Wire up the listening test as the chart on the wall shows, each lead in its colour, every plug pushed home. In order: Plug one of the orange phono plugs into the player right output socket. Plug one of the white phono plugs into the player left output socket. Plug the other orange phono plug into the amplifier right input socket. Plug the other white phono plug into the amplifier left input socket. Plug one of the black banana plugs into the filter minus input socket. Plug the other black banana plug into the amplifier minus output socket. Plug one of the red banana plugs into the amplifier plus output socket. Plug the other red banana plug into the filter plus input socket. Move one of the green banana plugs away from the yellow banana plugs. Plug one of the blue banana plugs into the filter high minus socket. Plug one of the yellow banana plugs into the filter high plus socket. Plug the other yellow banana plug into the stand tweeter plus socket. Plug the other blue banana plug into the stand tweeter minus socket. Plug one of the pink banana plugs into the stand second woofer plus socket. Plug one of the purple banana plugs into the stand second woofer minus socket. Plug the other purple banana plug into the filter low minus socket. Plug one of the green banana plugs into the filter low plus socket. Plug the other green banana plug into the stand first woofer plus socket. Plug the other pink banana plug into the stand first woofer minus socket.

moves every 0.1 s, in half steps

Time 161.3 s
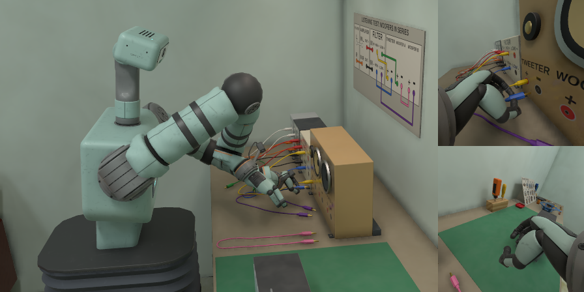C519 R526647549552585508529491405012t514523590i514556592m505537562e503562518 L550678640567572517502522402003t514474591i516455593m506463553e475648667

L514502499
hold
L499496498502500499500
hold
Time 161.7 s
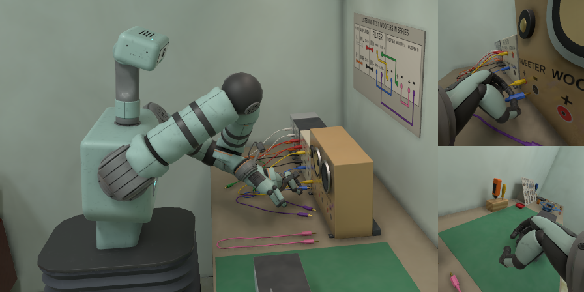C519 R526647549552585508529491405012t514523590i514556592m505537562e503562518 L552679640567572519503523403003t514474591i516455593m506463553e476648665

hold
hold
hold
L499496496
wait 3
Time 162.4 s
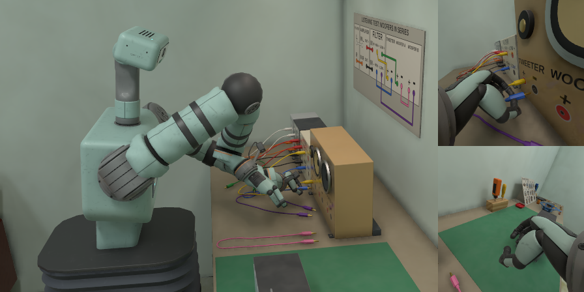C519 R526647549552585508529491405012t514523590i514556592m505537562e503562518 L552679640567572519503523403003t514474591i516455593m506463553e477649665

L505494503
L511494507
L509496505
L507496502
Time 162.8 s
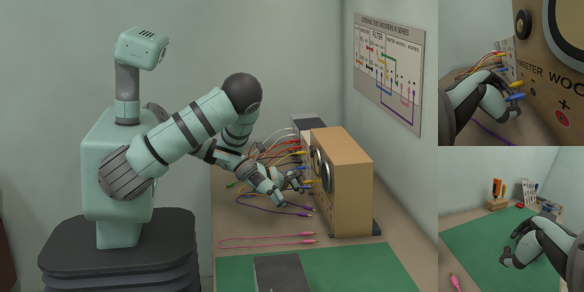C519 R526647549552585508529491405012t514523590i514556592m505537562e503562518 L554679641567572519503523403003t514474591i516455593m506463553e478647665

L506496498
L505496496
L506496498
L506496498500498500500
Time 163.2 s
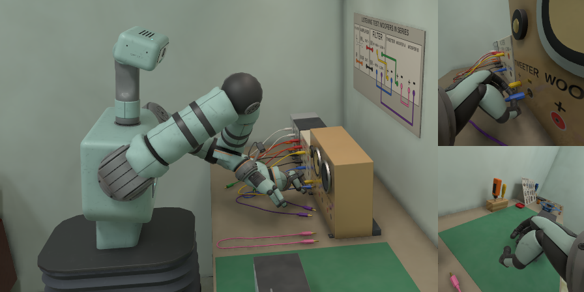C519 R526647549552585508529491405012t514523590i514556592m505537562e503562518 L556679641567572519503523403003t514474591i516455593m506463553e479646665

L505496496500494500500
L506496495500490500500
L508496494
L508496497502498499500
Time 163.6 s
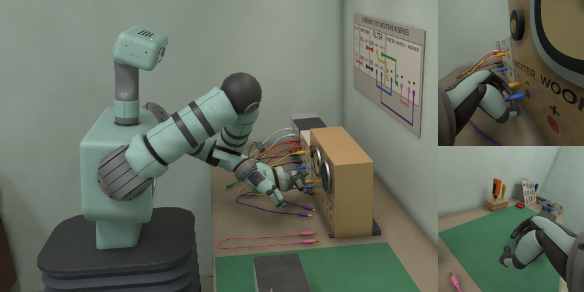C519 R526647549552585508529491405012t514523590i514556592m505537562e503562518 L557678641566572522508523403003t513474591i516455593m506463553e480648662

L506498498
hold
L500496497
hold
Lt503485492i504515489
L503496498t504480488i505520484
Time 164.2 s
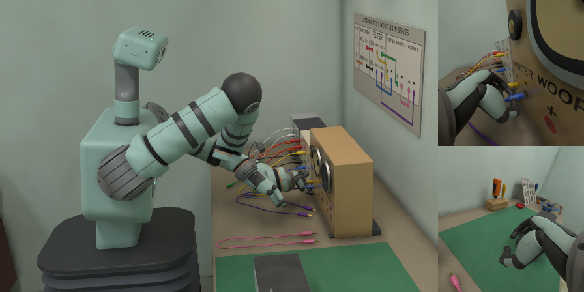C519 R526647549552585508529491405012t514523590i514556592m505537562e503562518 L557679641566572523508523403003t513474591i516455593m506463553e481648661

L508496497t504479487i505520483
L510498497
L513498497
L516496498
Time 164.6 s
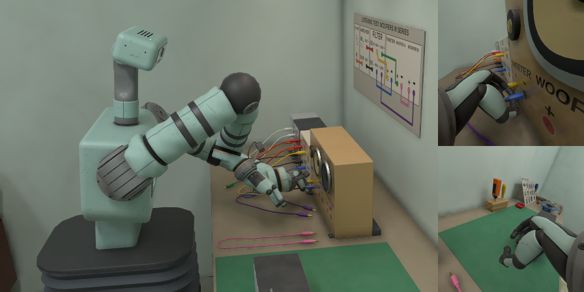C519 R526647549552585508529491405012t514523590i514556592m505537562e503562518 L558679641566572523508523403002t513473590i516455593m506463553e482647661

L516498498
L513498497
L514498499
L514498499
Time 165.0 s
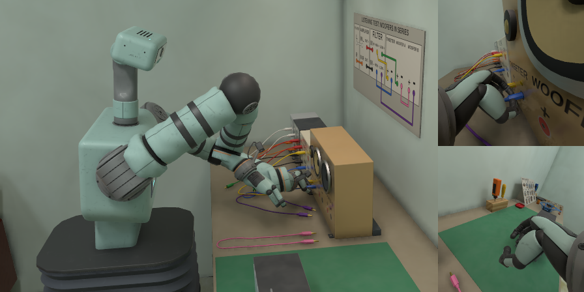C519 R525647549552585508529491405012t514523590i514556592m505537562e503562518 L559679641566572523508523403002t512473590i515454593m506463553e483646660

hold
hold
L506496498t503489495i503512493
L499494498t501500500i500501500
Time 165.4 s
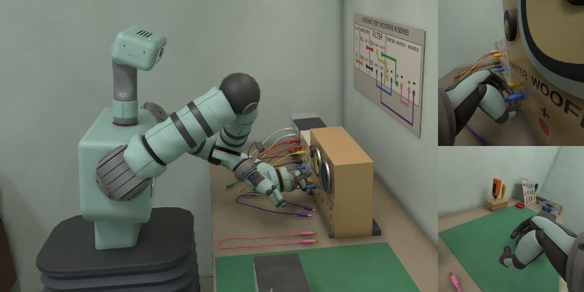C519 R526647549552585508529491405012t514523590i514556592m505537562e503562518 L559679641566572523508523403002t512473590i515454593m506463553e483646660

L496496498t500501500i500499500
R498496497 L498494497t500502500i500499500
R501494489503498500500 L495482494t500503500i500498500
R508492478504496502500 L492468486500504500500t500503500
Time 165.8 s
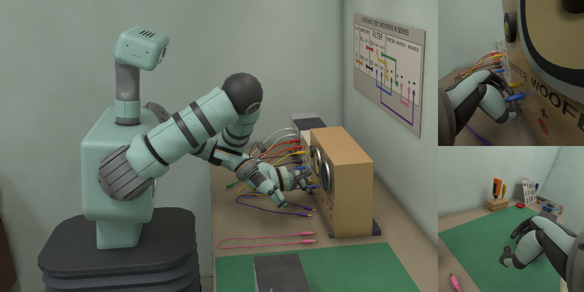C519 R527647548551585509529492405012t514523590i514556592m505537562e503562516 L559677640566572523508523403005t512475590i515452593m506463553e482647661

R518490465507494505500 L489450473503514500500t501507501i499490499m500501503
R527488453509492508500 L490436462503522500500t501504500i499492499m500500505e512472516
R534486443513492510500 L493434452500530503500t502500500m500500506e524446522
R539484439513490510500 L494436447499534506500i500498499m500500505e531426527
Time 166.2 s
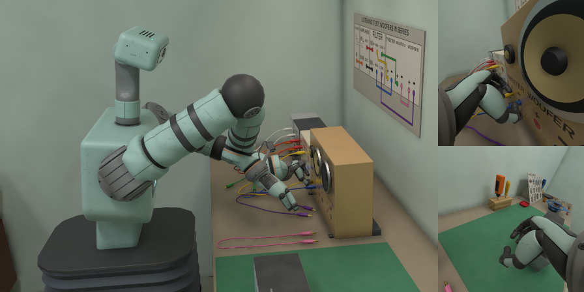C519 R532645541547587516534499406012t514523590i514556592m505537562e503560499 L558667634568572515496524403014t513480591i514444592m506463556e484641664

R537484443512490509500 L494444444496536508500m499500505e533418523
R529486452511492507500 L493452442494536512500e531416517
R520490467507494505500 L490458442491534515500e530418509
R511492479502496503500 L486466440489532519500m500500501e527426502
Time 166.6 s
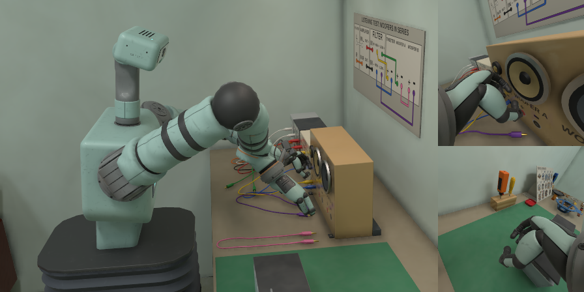C519 R539642530539588527540510409012t514523590i514556592m505537562e499559482 L557656620564576495468520407012t514478590i515443592m505463562e490624668

R505494491501498502500 L484476434489530521500e524444492
R500496497 L480484426487526523500e530434479
L470502419487516525500e537450463
L461520414488504527500e538486448
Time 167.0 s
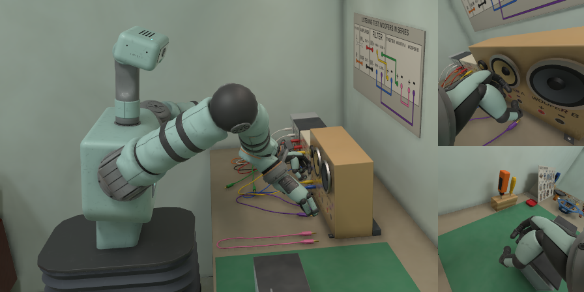C519 R540642528538588528541511410012t514523590i514556592m505537562e498560480 L551653602546585475447503415012t514477590i515443592m505463562e497611663

L457538419489490521500
L455548433493476513500
L459554451497468505500
L464552464500464500500
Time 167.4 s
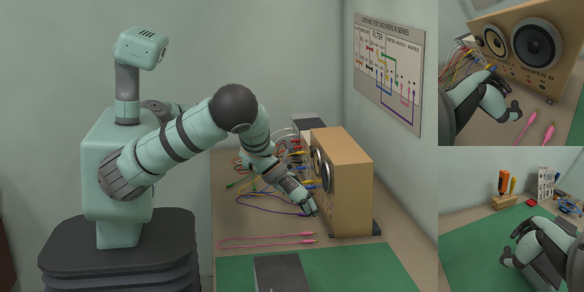C519 R540642528538588528541511410012t514523590i514556592m505537562e498559480 L543663588540588475458493409012t514477590i515443592m505463562e505614647

L469550473503462498500
L473548478505464496500
L478546484506470495500
L483540491506474495500
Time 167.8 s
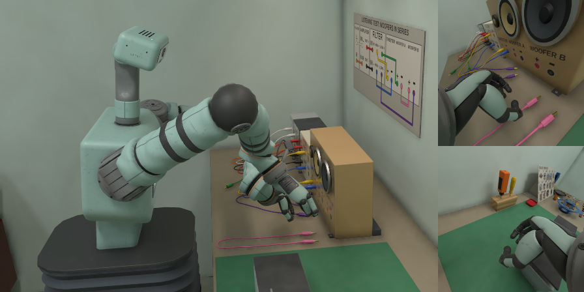C519 R540642528538588528541511410012t514523590i514556592m505537562e498559480 L537676583548587491487497401012t514477590i515443592m505463562e509614631

R498496501 L488532494505482496500
L492526496502490499500
L496512501500496500500
L497500502
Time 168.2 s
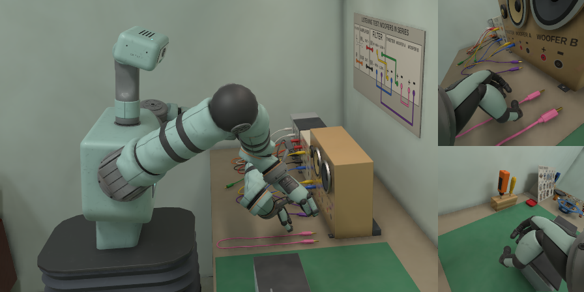C519 R540642528538588528541511410012t514523590i514556592m505537562e498559480 L535682582550587498496500400012t514477590i515443592m505463562e509617625

hold
hold
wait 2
L497498502
hold
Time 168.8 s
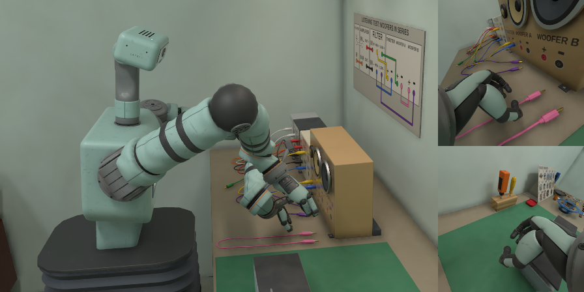C519 R540642528538588528541511410012t514523590i514556592m505537562e498559480 L535682582550587498496500400012t514477590i515443592m505463562e509617625

hold
hold
L508502501
L520508500
L530512499
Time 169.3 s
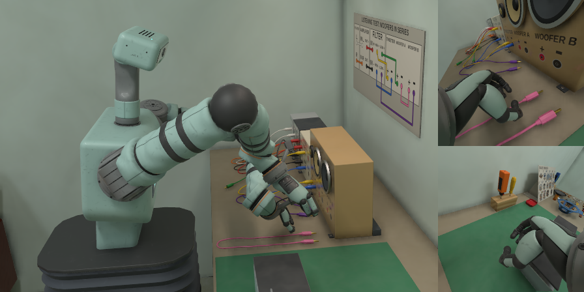C519 R540642528538588528541511410012t514523590i514556592m505537562e498559480 L538684582550587498496500400012t514477590i515443592m505463562e508619625

L534518501
L528520501
L517522499
L507518499
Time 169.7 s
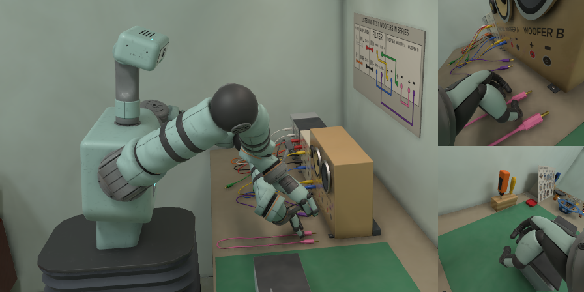C519 R541642528538588528541511410012t514523590i514556592m505537562e498559480 L544688582549587498496500400012t514477590i515443592m505463562e507625625

L501510502
L498504501
hold
hold
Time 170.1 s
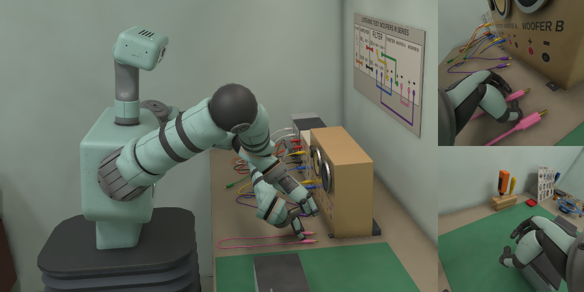C519 R540642528538588528541511410012t514523590i514556592m505537562e498559480 L545690582550587498496500400012t514477590i515444591m505463562e506626625

Lt500498500i500503500
Lt500496500i500505500
hold
Lt500496500i500505500
Li501505500
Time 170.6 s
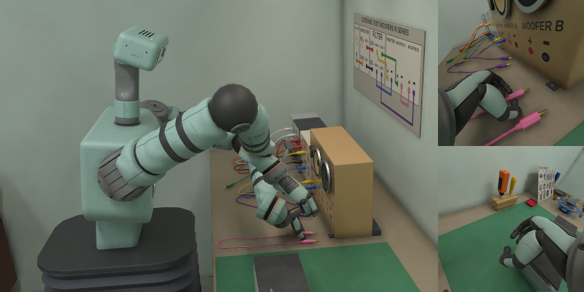C519 R540642528538588528541511410012t514523590i514556592m505537562e498559480 L545690582550587498496500400006t515474590i515448591m505463562e506626625

hold
Lt500498500i501504500
Lt500500499i500502499
Lt500495497i501505496m500500498
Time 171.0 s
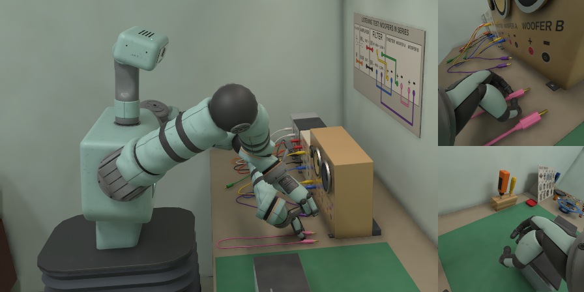C519 R540642528538588528541511410012t514523590i514556592m505537562e498559480 L545690582550587498496500400003t515473590i516451592m505463562e506626625

Lt501491495i502509494m500500497
Li501508496
Lt500495499i500505499m500500497
Lt500496499i499504499m500500497
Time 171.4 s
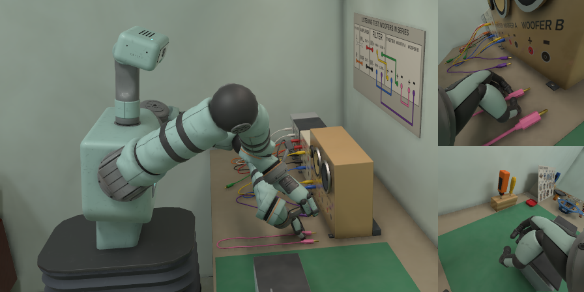C519 R540642528538588528541511410012t514523590i514556592m505537562e498559480 L545691582550587498496500400002t515472589i516452590m505463559e506626625

hold
L498496501t501495498m500500497
L498488501
L497474502m500500498
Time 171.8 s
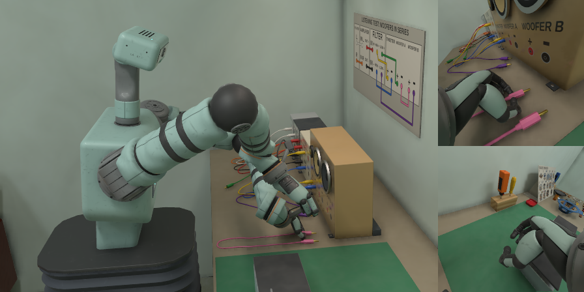C519 R540642528538588528541511410012t514523590i514556592m505537562e498559480 L545690582550587498496500400002t515472590i515452591m505463556e506626625

L497458510500498500500m500500498
L501448517500496500500e509470518
L504454538500494500500m500499498
L511464553502492499500t500494498i501506497
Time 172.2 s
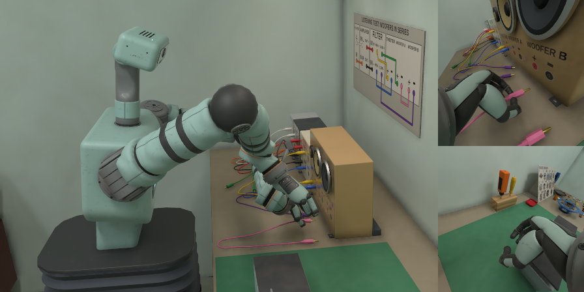C519 R540642528538588528541511410012t514523590i514556592m505537562e498560480 L545681587550587499499500400003t515472590i515452591m505463554e508619630

L521480552502492499500t501493497i502507496
L529496541500494500500t500494498i501506497
L527504522t501496499i501504498
L519504508i500505498
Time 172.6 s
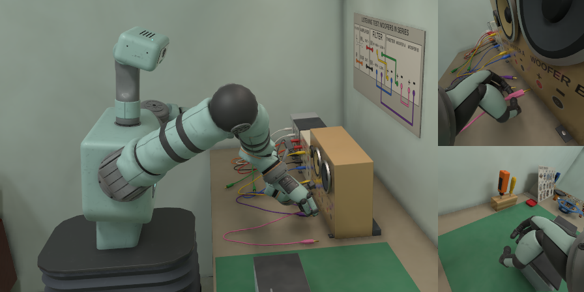C519 R540642528538588528541511410012t514523590i514556592m505537562e498560480 L551679596550587501503500400003t515472590i516452591m505462553e507618636

L508500501i501504498
hold
L498496501
Li500504498
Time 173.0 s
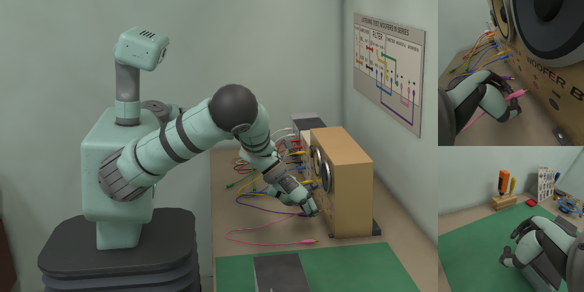C519 R540642528538588528541511410012t514523590i514556592m505537562e498559480 L552680596550587501503500400003t515473590i516452591m505462553e507619636

hold
L504496502
L508496501
L508496501
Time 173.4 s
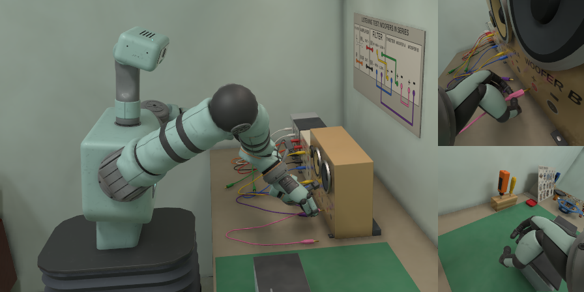C519 R540642528538588528541511410012t514523590i514556592m505537562e498560480 L554679596550586501503500400003t515473590i515452591m505462553e507619636

L506496501
L506496501
L506496501
L506498501
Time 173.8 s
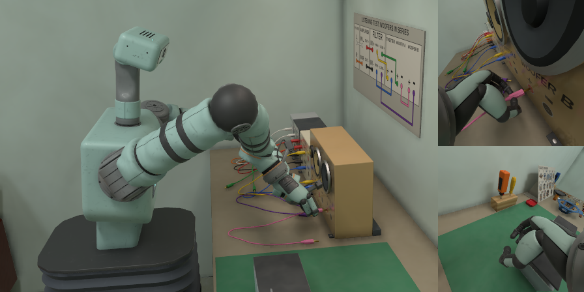C519 R540642528538588528541511410012t514523590i514556592m505537562e498560480 L556679596550587501503500400003t515473590i515452591m505462553e507620635

L504498502
L503496500
L506496501
L507496499t501495498
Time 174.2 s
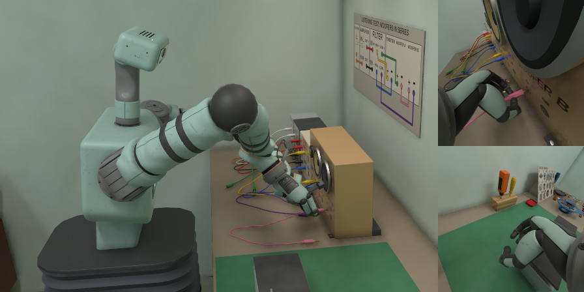C519 R540642528538588528541511410012t514523590i514556592m505537562e498560480 L557679596550586501503500400003t515473590i515452591m505462553e507620635

L507496499t501493497i501506497
Lt502492497i502507496
L503498500t502491496i502508495
Lt502490496i502509495
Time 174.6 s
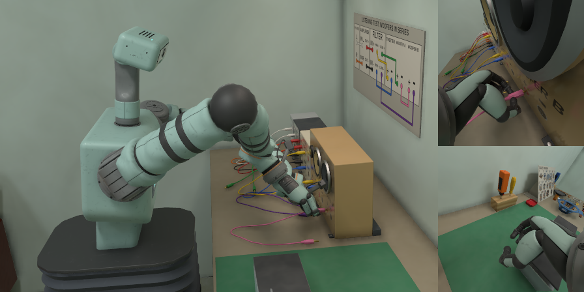C519 R540642528538588528541511410012t514523590i514556592m505537562e498560480 L558679596550586501503500400002t515472590i517452591m505462553e507620634

Lt502489495i501510494
L500496500t502487494i501512493
L502498499501494494500t503482490i502517488
L503498498500490490500t503482489
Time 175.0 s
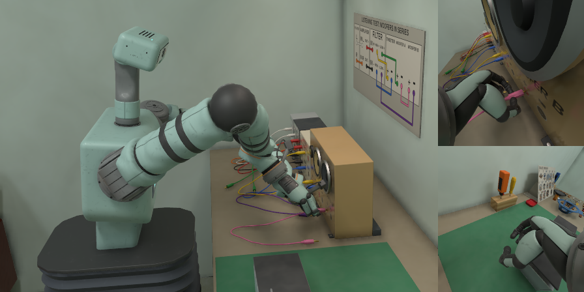C519 R540642528538588528541511410012t514523590i514556592m505537562e498560480 L558680596552586503505500400002t514471590i516453591m505462553e507620634

L504498499t504480488i504518487
L507498502500498497500i504518488
L510498503
L511498501
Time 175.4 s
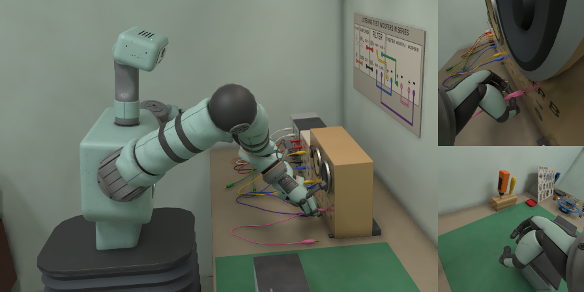C519 R540642528538588528541511410012t514523590i514556592m505537562e498560480 L559680596554584504507500400001t513471589i515452591m505462553e507621632

L514498502
L517498502
L517498502
L517498502
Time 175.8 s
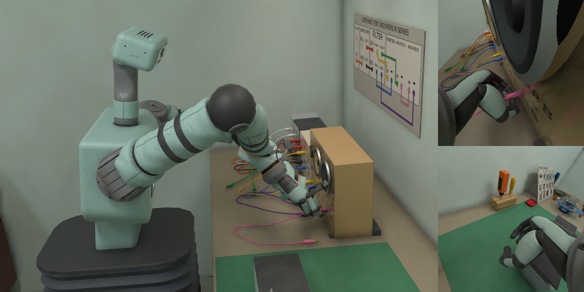C519 R540642528538588528541511410012t514523590i514556592m505537562e498560480 L561680596554584504508500400001t513471589i515452591m505462553e507621632

hold
Lt505482489i504519487
hold
hold
L504498502t503490496i502511495
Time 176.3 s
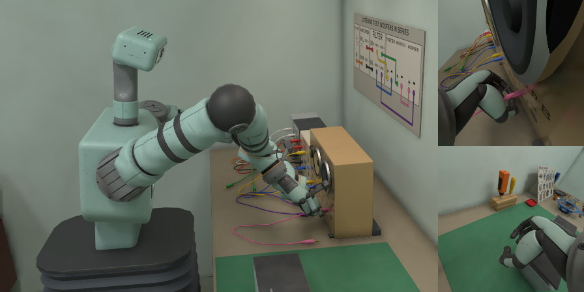C519 R540642528538588528541511410012t514523590i514556592m505537562e498560480 L561680596554584504508500400001t512470589i516452591m505462553e507621631

L498496501t501500500i500501500
L497496500t500501500i500499500
L497496500t500502500i499499500
R498496494499498498500 L493486501t500502500i500498500
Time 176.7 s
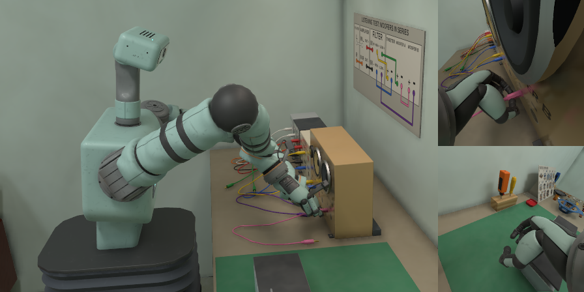C519 R541642528538588528541511410012t514523590i514556592m505537562e498560480 L561679596554584504508500400004t512473589i515450592m505462553e507621632

R499494486497496500500 L490472503t500503500i500498499
R502492476496494498500 L476458508500506497500t501506501i499493500m500501503
R504492469495492497500 L465452520502514496500t502504501i499494500m500500505
R503494475495494497500 L456466535501520494500t502502501m500500505e486486567
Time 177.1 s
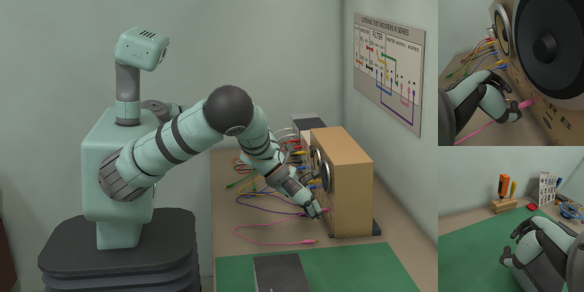C519 R542641522538589527546507412012t514523590i514556592m505537562e496559475 L555671599557582500500500400012t513478590i515445591m505463556e508615638

R502496483496496498500 L452484543499526493500m500500505
L454500549498528491500m500500504
R500496500 L455512550500528490500m500501504
L457518549500530490500
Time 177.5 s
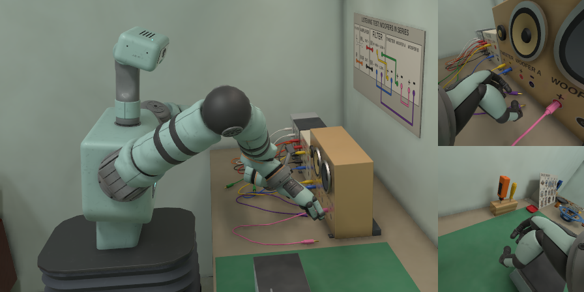C519 R542641521538589526547506412012t514523590i514556592m505537562e495559474 L545672609561578487478500402012t514478590i514444591m505463561e500616657

L457524546498530491500
L462532540497524492500
L471536531498520494500
L482532519499512496500
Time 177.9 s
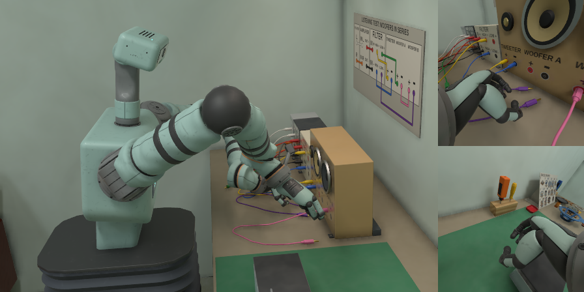C519 R542641521538589526547506412012t514523590i514556592m505537562e495559474 L538680616561575474461500408012t514477590i514444591m505464562e491618670

L492524509499504498500
L497512502
hold
hold
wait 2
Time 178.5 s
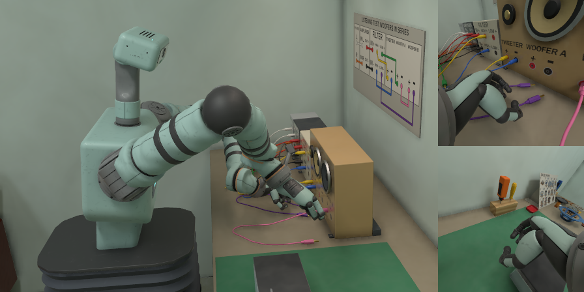C519 R542641521538589526547506412012t514523590i514556592m505537562e495559474 L538682617561574474461500408012t514477590i514444591m505464562e489619671

hold
hold
L499496498
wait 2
L508502494
L520508487
L530512484500498500500
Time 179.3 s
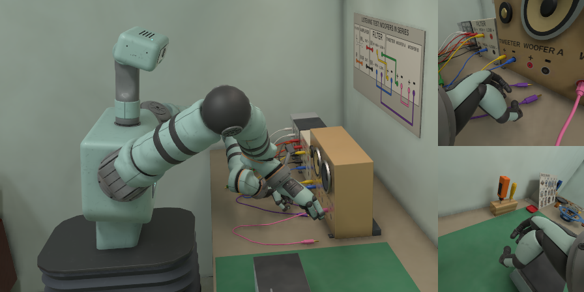C519 R542641521538589526547506412012t514523590i514556592m505537562e495559474 L540683616561574474461500408012t514477590i514444591m505464562e491620669

L536516482500496500500
L532520485
L520522490
L509518495
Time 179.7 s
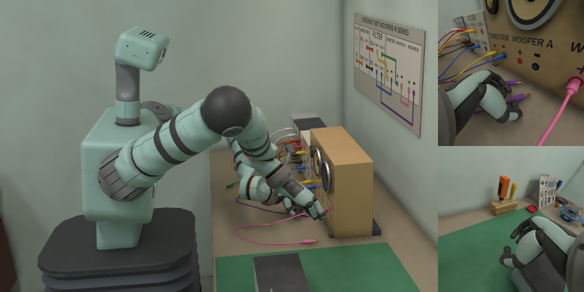C519 R542641521538589526547506412012t514523590i514556592m505537562e495559474 L548689613562575475462500407012t514477590i514444591m505464562e494623664

L502512499
hold
L497500500
hold
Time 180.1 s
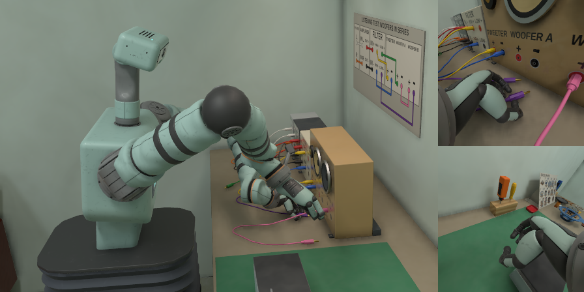C519 R542641521538589526547506412012t514523590i514556592m505537562e495559474 L548690612562574475462500407011t514477590i515444591m505464562e494624663

hold
hold
hold
Lt500495501i500504501
hold
